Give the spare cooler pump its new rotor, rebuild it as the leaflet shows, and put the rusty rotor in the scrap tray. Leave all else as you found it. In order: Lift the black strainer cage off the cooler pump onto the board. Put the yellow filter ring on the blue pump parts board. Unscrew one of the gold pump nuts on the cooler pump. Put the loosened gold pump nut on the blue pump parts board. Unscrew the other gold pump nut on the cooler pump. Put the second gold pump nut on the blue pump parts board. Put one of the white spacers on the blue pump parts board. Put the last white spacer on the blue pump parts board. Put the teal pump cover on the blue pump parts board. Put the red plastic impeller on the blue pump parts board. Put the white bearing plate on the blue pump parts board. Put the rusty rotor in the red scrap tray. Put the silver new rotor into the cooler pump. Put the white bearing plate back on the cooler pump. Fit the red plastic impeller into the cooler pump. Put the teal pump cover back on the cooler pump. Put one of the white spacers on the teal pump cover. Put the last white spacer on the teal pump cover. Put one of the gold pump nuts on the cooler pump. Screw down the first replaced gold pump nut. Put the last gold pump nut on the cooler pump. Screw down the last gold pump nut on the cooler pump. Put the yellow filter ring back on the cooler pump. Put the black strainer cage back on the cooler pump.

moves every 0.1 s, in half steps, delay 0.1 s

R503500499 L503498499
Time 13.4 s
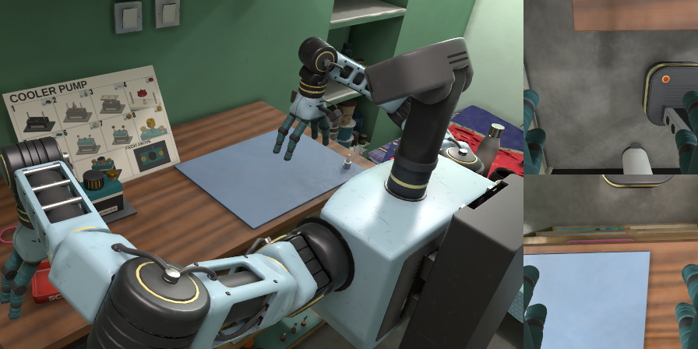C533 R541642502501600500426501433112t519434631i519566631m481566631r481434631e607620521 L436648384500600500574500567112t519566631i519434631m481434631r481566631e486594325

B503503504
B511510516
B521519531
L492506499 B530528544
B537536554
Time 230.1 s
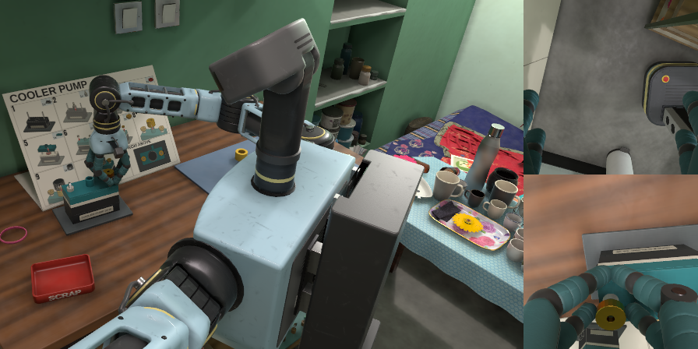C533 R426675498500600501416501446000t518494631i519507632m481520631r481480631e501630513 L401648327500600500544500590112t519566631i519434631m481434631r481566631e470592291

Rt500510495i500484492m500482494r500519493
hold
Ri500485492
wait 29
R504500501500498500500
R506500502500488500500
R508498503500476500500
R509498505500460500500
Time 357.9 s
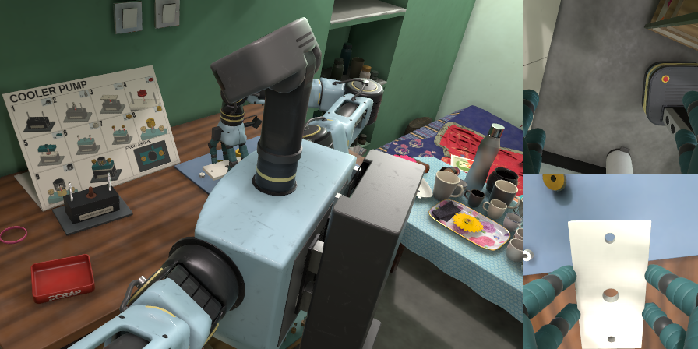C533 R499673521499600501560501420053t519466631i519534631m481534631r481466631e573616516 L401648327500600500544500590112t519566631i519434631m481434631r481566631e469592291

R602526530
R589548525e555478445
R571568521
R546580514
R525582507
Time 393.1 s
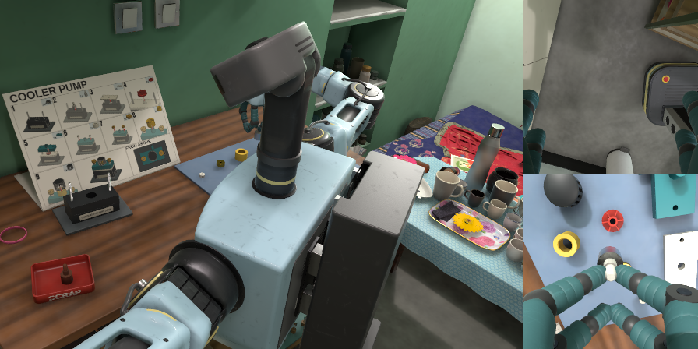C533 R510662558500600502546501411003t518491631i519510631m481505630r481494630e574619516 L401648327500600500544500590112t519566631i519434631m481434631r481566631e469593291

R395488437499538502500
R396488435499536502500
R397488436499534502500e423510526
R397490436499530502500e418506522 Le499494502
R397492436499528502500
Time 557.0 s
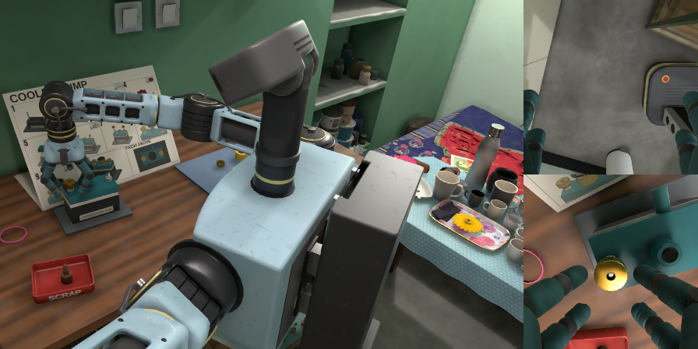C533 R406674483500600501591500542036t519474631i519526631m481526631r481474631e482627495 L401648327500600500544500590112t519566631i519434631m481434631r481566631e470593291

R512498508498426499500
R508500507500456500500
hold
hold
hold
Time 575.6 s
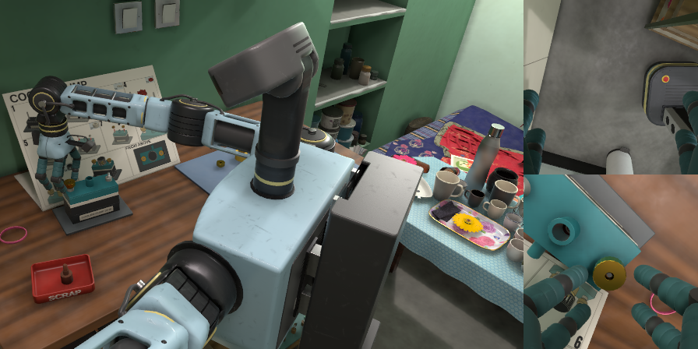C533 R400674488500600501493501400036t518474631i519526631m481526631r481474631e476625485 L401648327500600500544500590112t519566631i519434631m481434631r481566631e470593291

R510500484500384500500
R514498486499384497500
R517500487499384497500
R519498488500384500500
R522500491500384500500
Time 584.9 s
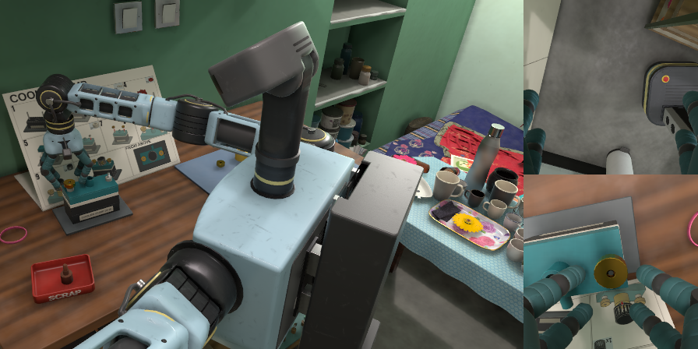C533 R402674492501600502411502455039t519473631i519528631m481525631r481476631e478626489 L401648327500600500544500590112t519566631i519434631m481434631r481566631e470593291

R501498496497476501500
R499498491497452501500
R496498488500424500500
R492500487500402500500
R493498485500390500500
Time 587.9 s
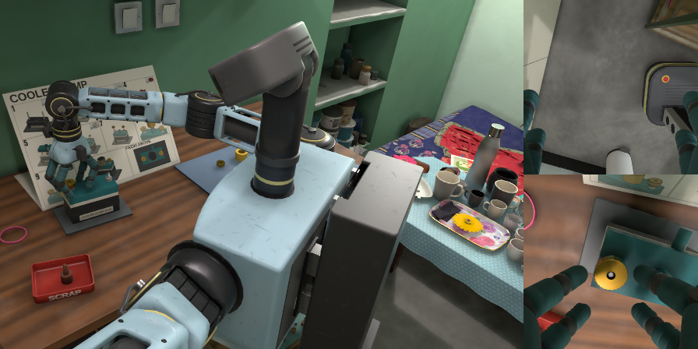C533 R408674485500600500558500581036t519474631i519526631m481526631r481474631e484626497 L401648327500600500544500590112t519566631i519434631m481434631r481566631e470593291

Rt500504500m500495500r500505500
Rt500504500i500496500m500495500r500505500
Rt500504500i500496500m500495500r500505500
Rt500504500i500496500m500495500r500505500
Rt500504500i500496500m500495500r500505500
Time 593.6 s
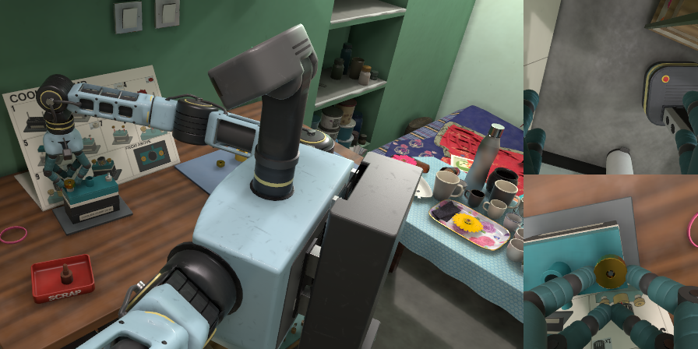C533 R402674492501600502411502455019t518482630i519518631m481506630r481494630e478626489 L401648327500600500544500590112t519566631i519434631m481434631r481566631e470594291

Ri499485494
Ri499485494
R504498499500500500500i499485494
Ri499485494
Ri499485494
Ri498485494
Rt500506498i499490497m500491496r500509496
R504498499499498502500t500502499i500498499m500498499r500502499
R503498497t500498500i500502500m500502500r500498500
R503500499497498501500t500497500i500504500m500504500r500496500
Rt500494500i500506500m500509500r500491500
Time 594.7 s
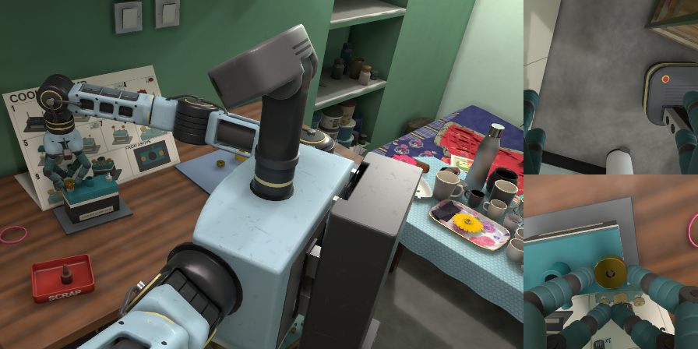C533 R402674492501600502411501454021t518482631i519519631m481506630r481494630e478627489 L401648327500600500544500590112t519566631i519434631m481434631r481566631e470594291

R504500499t500489500i500510500m500517500r500483500
Ri500505500
Rt501498500i500502500m500512500r500489500
R504498501t501503500
hold
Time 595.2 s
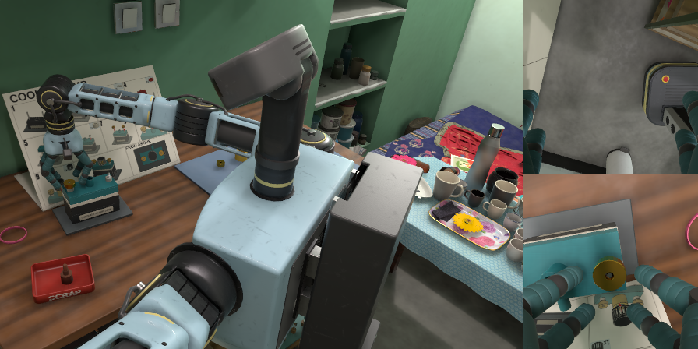C533 R402674492501600501411501454041t518470631i519527631m481523631r481477630e478627489 L401648327500600500544500590112t519566631i519434631m481434631r481566631e470594291

R502498501500494500500r500498500
R501498498500476500500
R497498497500454500500
R494500492500426500500
R493500489500404500500
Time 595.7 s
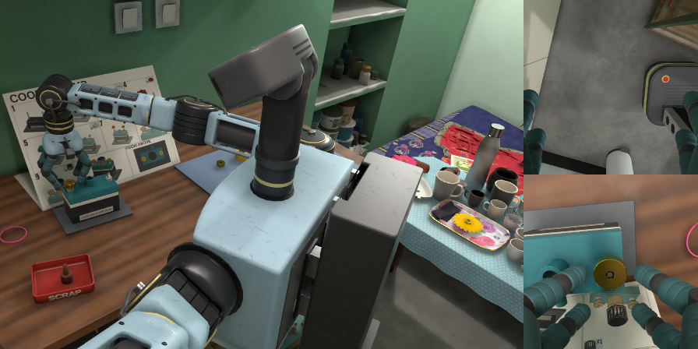C533 R402674492501600501418501443036t519474631i519526631m481526631r481474631e478626488 L401648327500600500544500590112t519566631i519434631m481434631r481566631e470594291

R495500485500392500500
R495498483500388500500
R500498483500388500500
R502498482500388500500
R504498482500388500500
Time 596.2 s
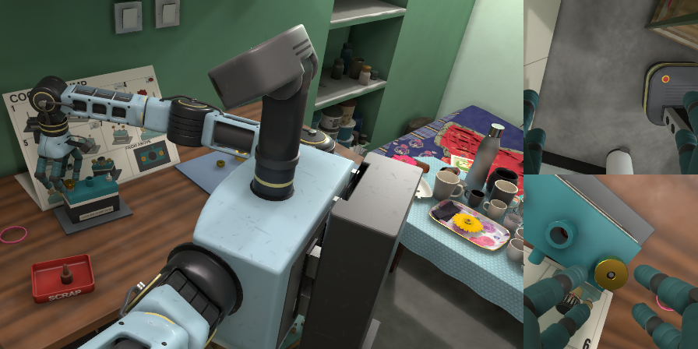C533 R400674489501600501484501401036t519474631i519526631m481526631r481474631e476625484 L401648327500600500544500590112t519566631i519434631m481434631r481566631e470594291

R509500482500388500500
R512500483500388500500
R516500484500388500500
R517498489500388500500
R519498490500388500500
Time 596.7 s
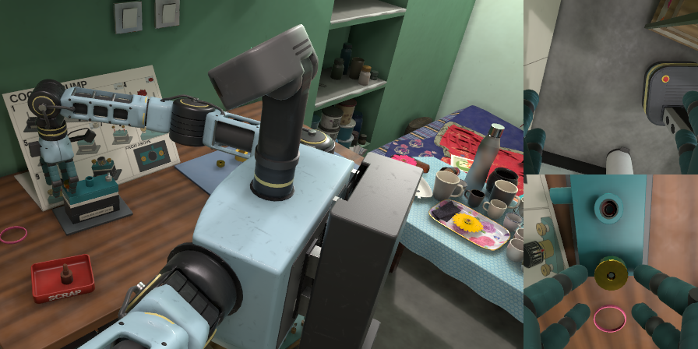C533 R401675485500600501565501424036t519474631i519526631m481526631r481474631e477625487 L401648327500600500544500590112t519566631i519434631m481434631r481566631e470594291

R520500492500388500500
R521500495499388497500
R522500499499388497500
R520500503498394499500
R518500504500410500500
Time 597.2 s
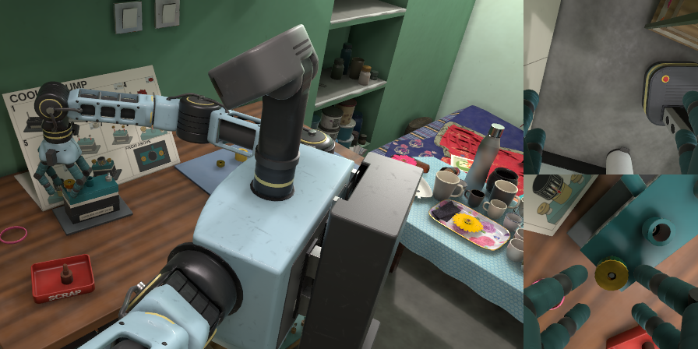C533 R404675483500600501600500501036t519474631i519526631m481526631r481474631e480626492 L401648327500600500544500590112t519566631i519434631m481434631r481566631e470594291

R515498505500434500500
R509498503500462500500
hold
hold
hold
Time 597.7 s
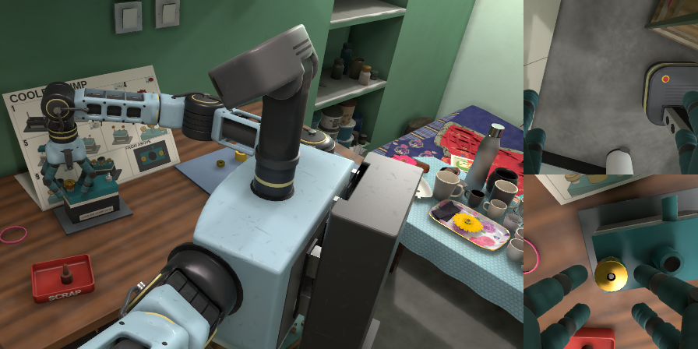C533 R406675484499600501589500546036t519474631i519526631m481526631r481474631e482626495 L401648327500600500544500590112t519566631i519434631m481434631r481566631e470594291

Rt500502500i500498500m500499500r500501500
Rt500504500i500495500m500496500r500504500
Rt500504500
Rt500504500i500495500m500496500r500504500
Rt500504500i500495500m500496500r500504500
Rt500504500i500495500m500496500
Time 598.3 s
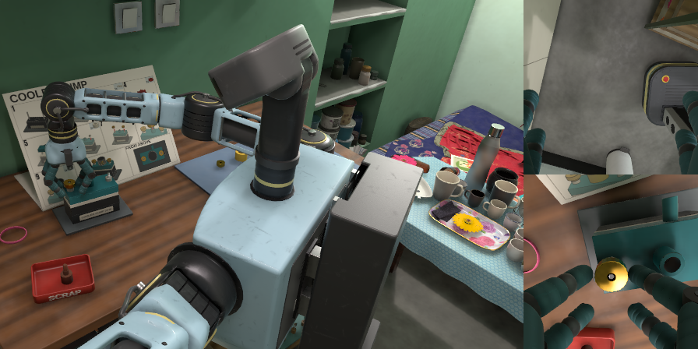C533 R406675484499600501589500546027t519479631i519521631m481522631r481478630e482626495 L401648327500600500544500590112t519566631i519434631m481434631r481566631e470594291

Rt500504500i500501500r500504500
Rt500499501i500501500m500496501r500504501
Rt500499500
R502500501500506500500m500496501r500504501
R502500501500514500500m500495500r500505500
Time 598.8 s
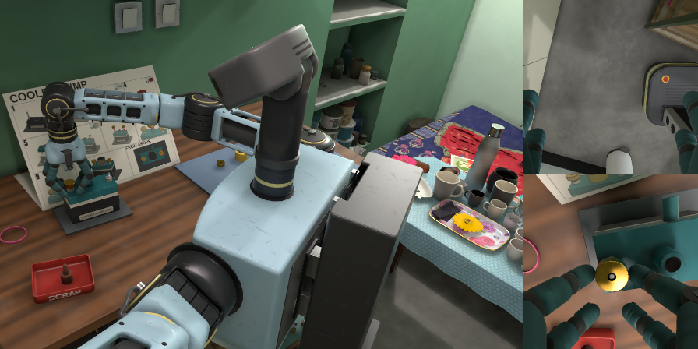C533 R406675484499600501589500546026t519480631i519522631m481517631r481483631e482626495 L401648327500600500544500590112t519566631i519434631m481434631r481566631e470594291

R501498498500524500500m500494500r500506500
R499498497500534500500m500494500r500506500
R496498499500542500500m500494500r500506500
R496500499500544500500m500494500r500506500
R496500499499544502500m500494500r500506500
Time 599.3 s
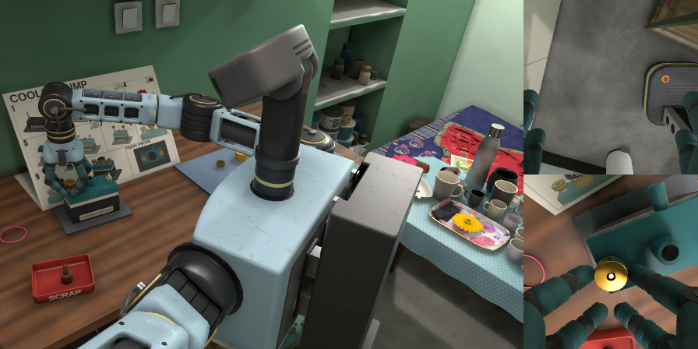C533 R405675483500600501596500528026t519480631i519522631m481510631r481490631e481626494 L401648327500600500544500590112t519566631i519434631m481434631r481566631e470594291

R496498499499544502500t500503499i500495499m500496498r500504498
R496498501499546502500t500501500i500498500m500498500r500501500
R495498502500546500500t500504500i500495500m500497499r500503499
R495498502500544500500t500501500i500498500m500497499r500503499
R495498502500544500500t500505498i500491497m500491495r500509495
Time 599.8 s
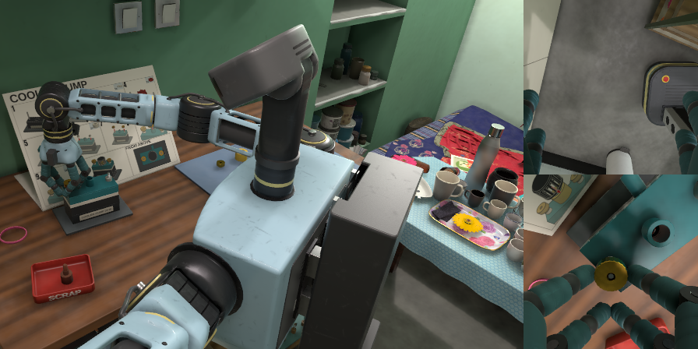C533 R404675483500600501599500490022t519481631i519520631m481507632r481493632e480626492 L401648327500600500544500590112t519566631i519434631m481434631r481566631e470594291

R495498502502544501500t500508496i500485494m500485492r500515492
R495498502502544501500t500510496i500483493m500483491r500517491
R497498503501544503500
R497498503499546502500
R496498505499546502500
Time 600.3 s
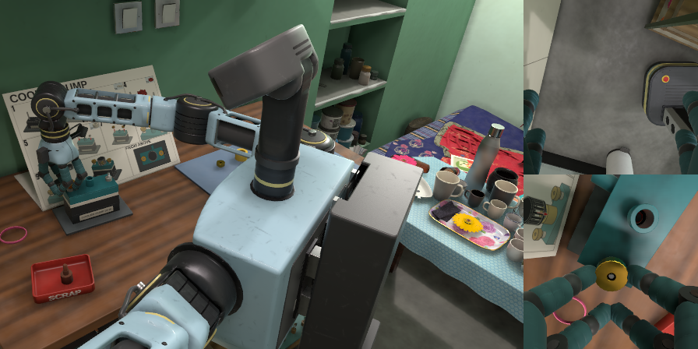C533 R402675484500600501590501457020t519483630i519518631m481505631r481494631e478626489 L401648327500600500544500590112t519566631i519434631m481434631r481566631e470594291

R496498505500544500500
R496498505500544500500
R496498505500544500500
R498498506502544501500
R498498506502544501500
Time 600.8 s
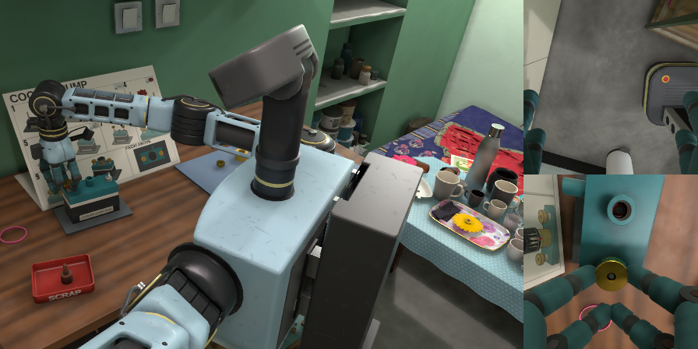C533 R401675485500600501569500428020t519483630i519518631m481505631r481494631e477625487 L401648327500600500544500590112t519566631i519434631m481434631r481566631e470594291

R498498506502544501500
R498498506499544502500
R500498506499544502500
R500498506500544500500
R500498506500544500500
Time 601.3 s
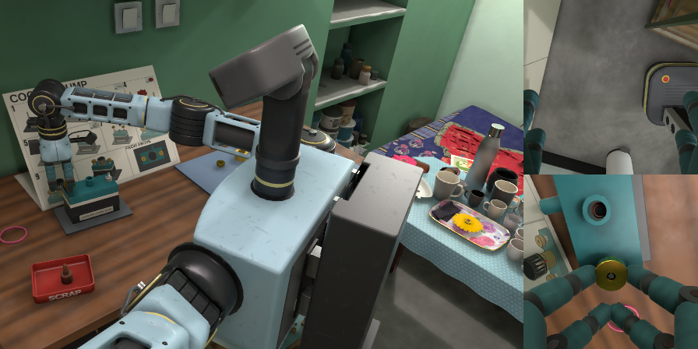C533 R400675486500600501541501409020t519483630i519518631m481505631r481494631e476625485 L401648327500600500544500590112t519566631i519434631m481434631r481566631e470594291

R502498507502544501500
R502498507502544501500
R502498507500544500500
R502498507500546500500
R504498508500546500500
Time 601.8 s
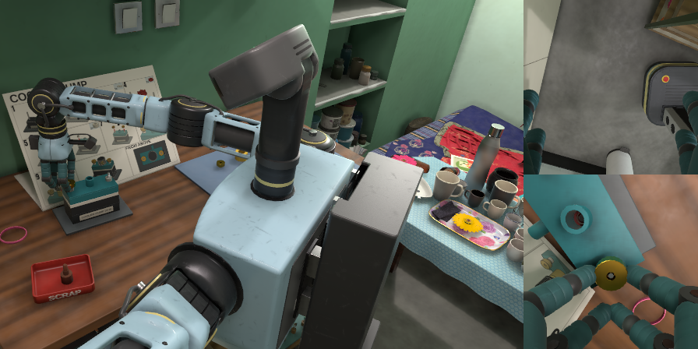C533 R400675488501600501507501400020t519483630i519518631m481505631r481494631e476624484 L401648327500600500544500590112t519566631i519434631m481434631r481566631e470594291

R504498508500544500500
R504498508499544502500
R506498508501544503500
R506498508502544501500
R506498508500544500500
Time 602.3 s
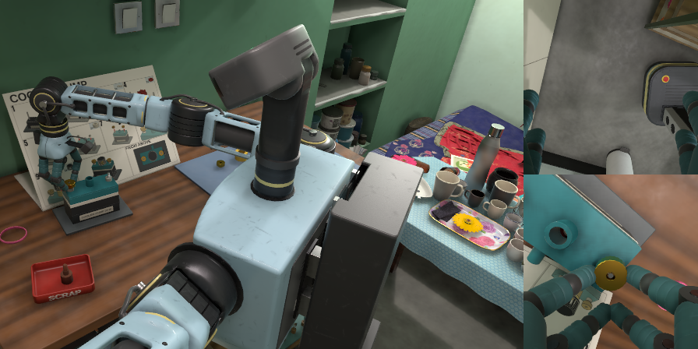C533 R400675489500600501473501404020t519483630i519518631m481505631r481494631e476625485 L401648327500600500544500590112t519566631i519434631m481434631r481566631e470594291

R506498508500546500500
R508498507500546500500
R508498507500544500500
R506498506500538500500
R507498505499532502500
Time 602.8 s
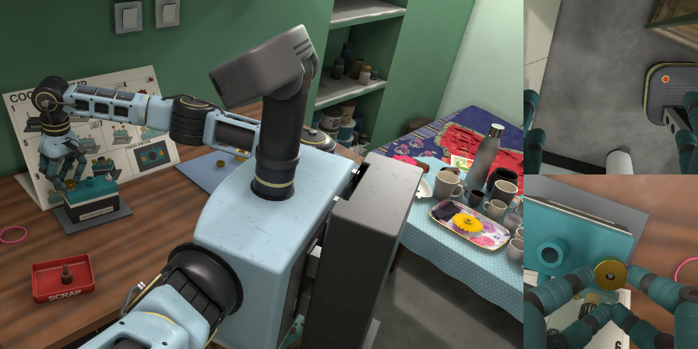C533 R401675490501600501442502419019t519483630i519518631m481505631r481494631e477625486 L401648327500600500544500590112t519566631i519434631m481434631r481566631e470594291

R505498504499520502500
hold
R504498501
hold
hold
R504498501500500500500t500508498i500486495m500486493r500514493
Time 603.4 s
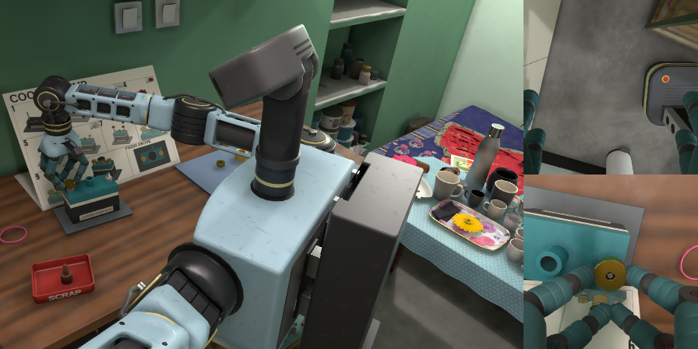C533 R401675491500600501433501426019t519482630i519518630m481505631r481494631e477625487 L401648327500600500544500590112t519566631i519434631m481434631r481566631e470594291

Rt500504499i500494498m500493497r500507497
Rt500499500i500501500m500501500r500499500
Rt500498500i500503500m500503500r500497500
Rt500496500i500504500m500504500r500496500
Rt500489500i500510500m500517500r500483500
Rt500491500m500518500r500483500
Rt500497500i500504500
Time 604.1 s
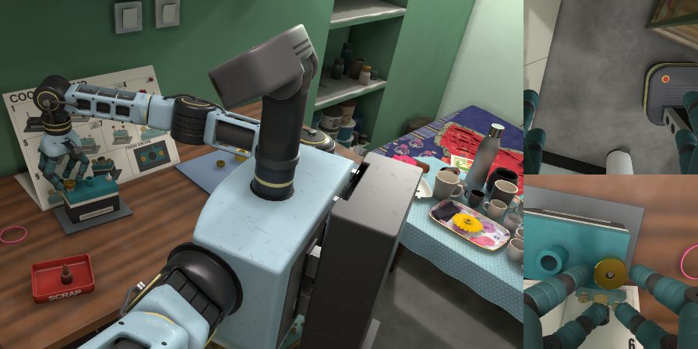C533 R401675491500600501433501426034t519474631i519525631m481515631r481485631e477625487 L401648327500600500544500590112t519566631i519434631m481434631r481566631e470594291

hold
R503498499500486500500i500498500r500497500
R501498496500466500500r500498500
R499498491500438500500
R498498487498414499500
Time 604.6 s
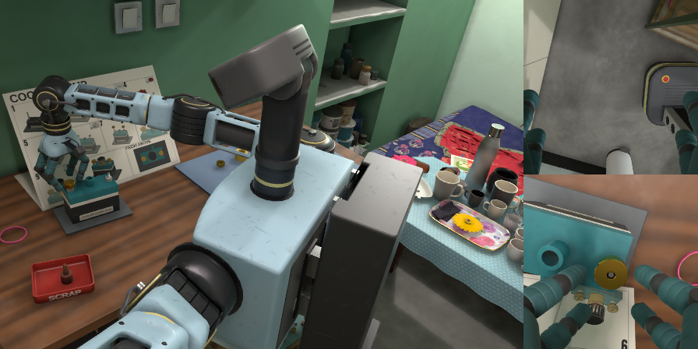C533 R401674491500600501442501418037t519474631i519526631m481526631r481475631e477625487 L401648327500600500544500590112t519566631i519434631m481434631r481566631e470594291

R499500485500398500500
R500500483500390500500
R504500482501388498500
R507500481501388498500
R510500482500388500500
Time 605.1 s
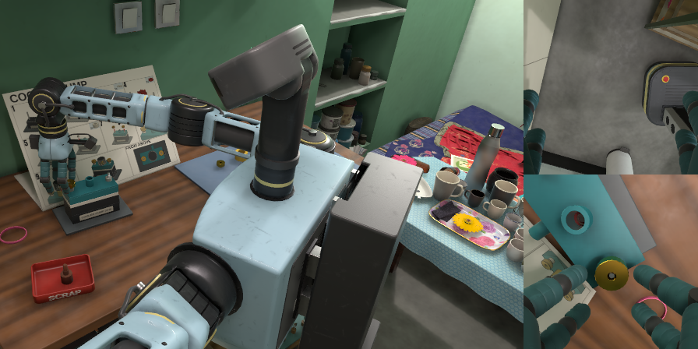C533 R400675488500600501510501401036t519474631i519526631m481526631r481474631e476624485 L401648327500600500544500590112t519566631i519434631m481434631r481566631e470594291

R514500484500388500500e505512515
R515498486500388500500
R517498489498388499500
R520500492498388499500
R521500495500388500500
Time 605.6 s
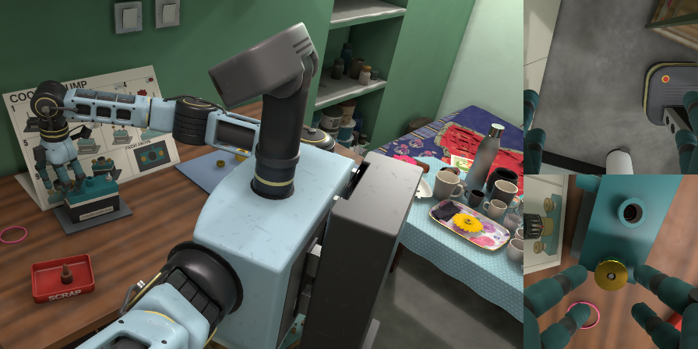C533 R402675484500600501587501451036t519474631i519526631m481526631r481474631e478626488 L401648327500600500544500590112t519566631i519434631m481434631r481566631e470593291

R522498497500388500500
R522498499501388498500
R520498503501402498500
R515498505498422499500
R511498504498450499500
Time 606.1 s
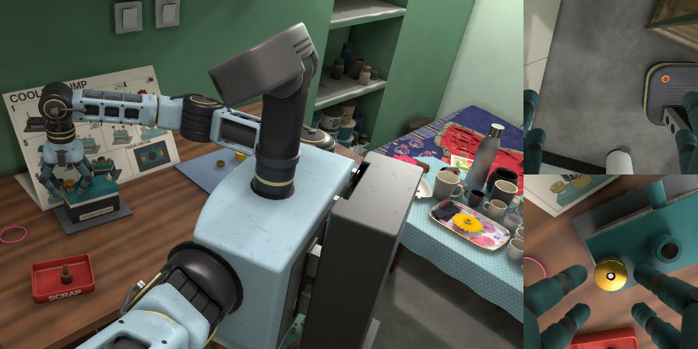C533 R405675483499600501595500531036t519474631i519526631m481526631r481474631e481627494 L401648327500600500544500590112t519566631i519434631m481434631r481566631e470593291

R508498503500474500500
hold
hold
hold
Rt500504500i500496500m500495500r500505500
hold
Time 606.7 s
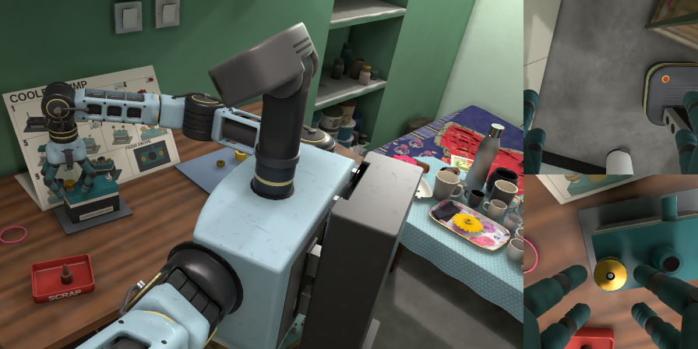C533 R406674484499600501589500546036t519474631i519526631m481526631r481474631e482627495 L401648327500600500544500590112t519566631i519434631m481434631r481566631e470593291

Ri500496500m500495500
Rt500504500i500496500m500495500r500505500
Ri500496500m500495500r500505500
Rt500504500i500496500m500495500r500505500
Rt500504500i500496500m500495500r500505500
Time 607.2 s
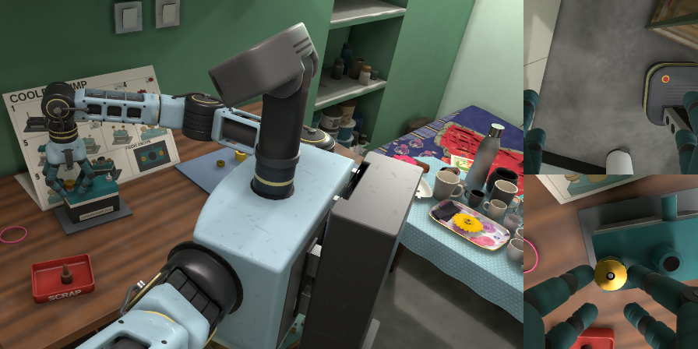C533 R406674484499600501589500546024t519480631i519520631m481518631r481481631e482627495 L401648327500600500544500590112t519566631i519434631m481434631r481566631e470593291

Rt500499500i500501500m500495500r500505500
R502500501500502500500i500501500m500495500r500505500
R502500501500510500500m500495500r500505500
R500500500500520500500m500495500r500505500
R498500499500530500500m500495500r500505500
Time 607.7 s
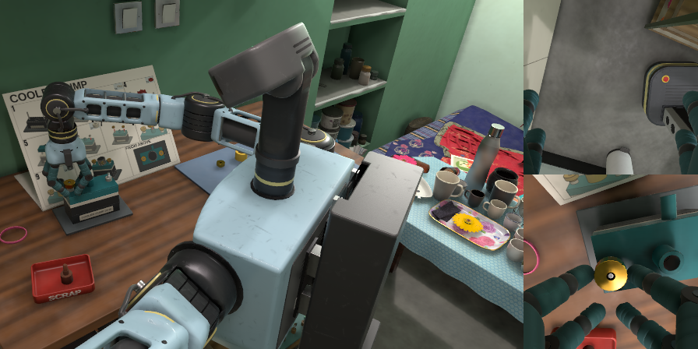C533 R406675484500600501590500543025t519479631i519521631m481512631r481488631e482627495 L401648327500600500544500590112t519566631i519434631m481434631r481566631e470593291

R496498499500538500500t500499500m500495500r500505500
R496498499499542502500m500495500r500505500
R496498499499544502500t500501500i500498499m500498499r500502499
R496500499499546502500t500506499i500491498m500493497r500507497
R496500499500546500500t500504501i500495501m500497500r500503500
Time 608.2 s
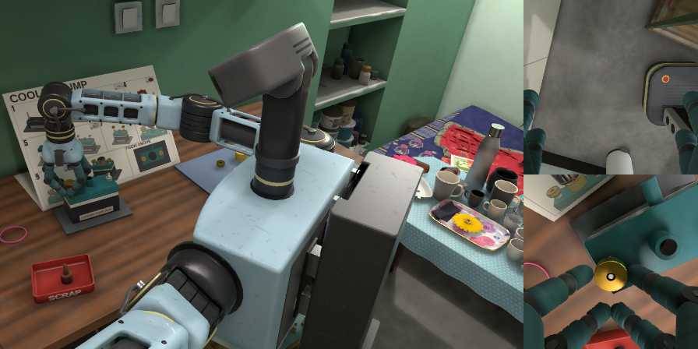C533 R405675483499600501599500514025t519479631i519520631m481507631r481493631e481626493 L401648327500600500544500590112t519566631i519434631m481434631r481566631e470593291

R496498501500544500500t500504500i500501500
R496498501500544500500t500501499i500496498m500496498r500504498
R496500501500544500500t500506497i500489495m500489494r500511494
R497500503500546500500t500509496i500482493m500484491r500516491
R496498505499544502500i500483494
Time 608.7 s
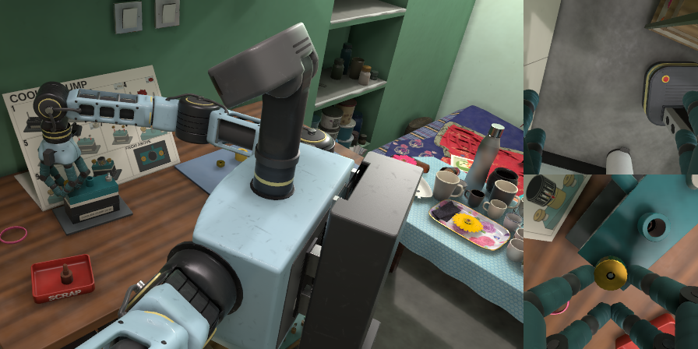C533 R403675483500600501598500479021t519482630i519519630m481506631r481494631e479626491 L401648327500600500544500590112t519566631i519434631m481434631r481566631e470593291

R496498505501544503500
R496498505502544501500t500509497
R496498505500546500500
R496498505500546500500
R498498506499544502500
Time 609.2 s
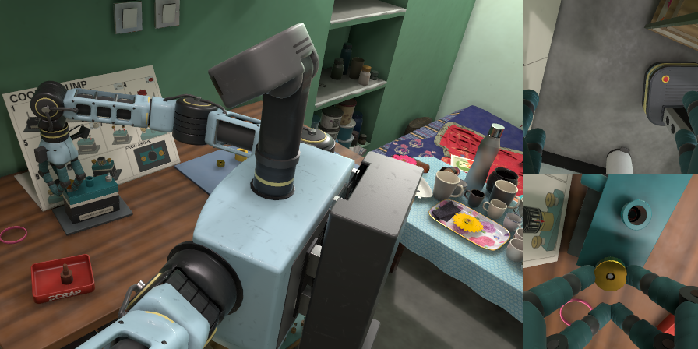C533 R402675484500600501585500447020t519482630i519518630m481505631r481494631e478626489 L401648327500600500544500590112t519566631i519434631m481434631r481566631e470593291

R498498506501544503500
R497498508502544501500
R498498506500544500500
R500498506500544500500
R499498508500544500500
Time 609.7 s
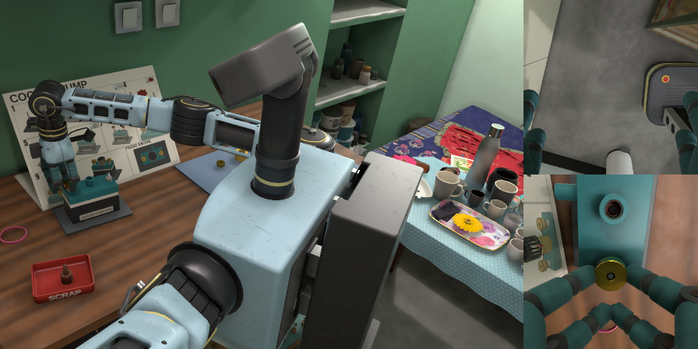C533 R401675485500600501562501421020t519482630i519518631m481505631r481494631e477625487 L401648327500600500544500590112t519566631i519434631m481434631r481566631e470593291

R499498508500546500500
R499498508502546501500
R501498509501546503500
R501498509501544503500
R503498510500544500500t500507498i499485495m500486493r500513493
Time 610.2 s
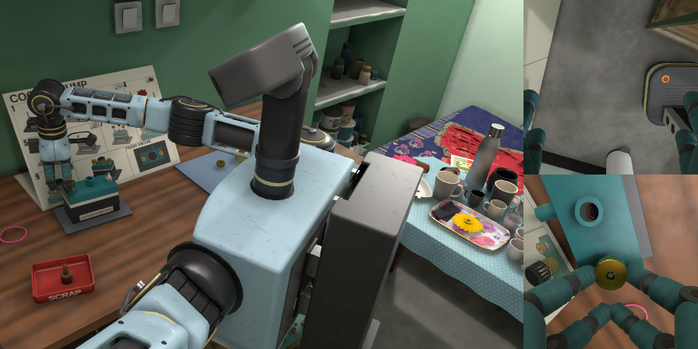C533 R400675486500600501531501405020t519482630i519518631m481505631r481494631e476625485 L401648327500600500544500590112t519566631i519434631m481434631r481566631e470593291

R503498510500544500500t500508498i499483494m500485492r500515492
R506498508500544500500i499483494
R507498509500544500500i499484494
R507498509500546500500t501509497i499485494
R507498509500546500500
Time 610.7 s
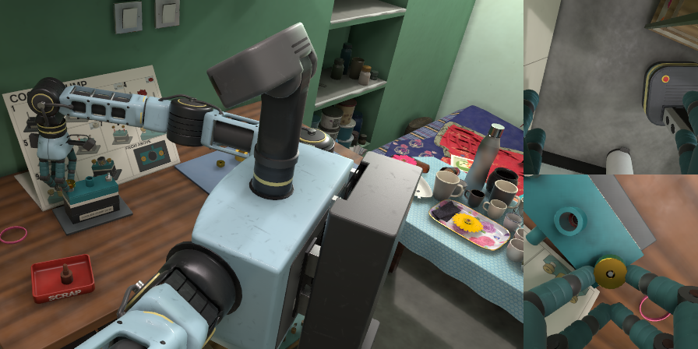C533 R399675488500600501497501400020t518482630i519517631m481505631r481494631e476625484 L401648327500600500544500590112t519566631i519434631m481434631r481566631e470593291

R506498508500544500500
R506498508500544500500
R506498508500544500500
R507498509500546500500
R507498509502546501500i499484494
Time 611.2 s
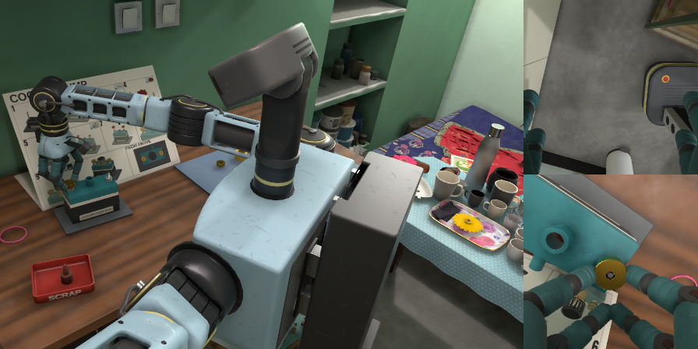C533 R400675489501600501463501407019t519482630i519518631m481505631r481494631e476624484 L401648327500600500544500590112t519566631i519434631m481434631r481566631e470593291

R510498508502544501500i499484494
R510498508499542502500i499484494
R508500507499536502500i499484494
R507500505500526500500i499484494
R505500504500516500500i499484494
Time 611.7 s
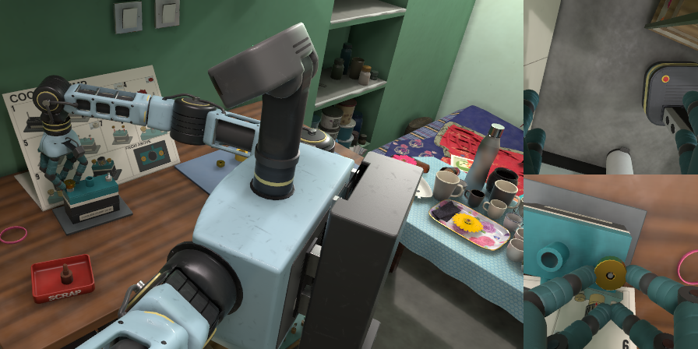C533 R401675491500600501436501423019t519482630i519518631m481505631r481494631e477625487 L401648327500600500544500590112t519566631i519434631m481434631r481566631e470593291

R506500502i498484494
Ri498484494
R504500501500498500500i498484494
Ri498484494
Ri498484494
